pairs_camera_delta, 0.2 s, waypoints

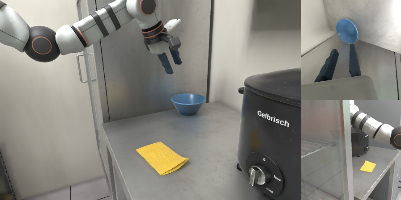R 63 -99 626, 40 70 60, -60 69 -41, 39. Camera 286, -4 -95 -31

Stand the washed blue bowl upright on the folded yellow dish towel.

position x=+0 y=+1 z=+0 rotation rx=+0.1 ry=+0.0 rz=+0.0
